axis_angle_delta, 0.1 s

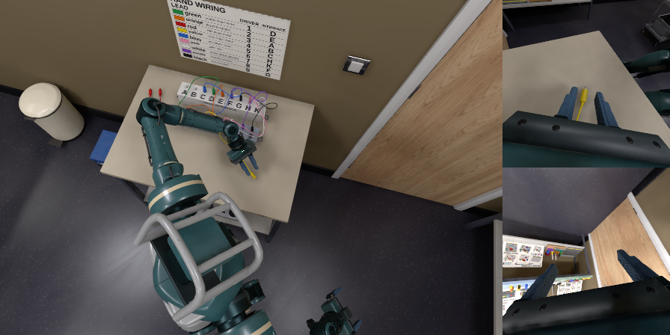R 410 -329 99, 71 0 -71, 0 100 0, 110. L 354 293 53, 14 -69 -71, -98 -19 0, 33. Base. Camera 95 -113 1344, 19 30 -93, 89 -46 3

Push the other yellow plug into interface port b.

right position: 0.0 0.0 -0.1
left position: 0.2 -0.7 -2.3; rotation: 0.00 0.00 -1.00 2.0; gripper: 2.8
base: 0.0 0.0 0.0
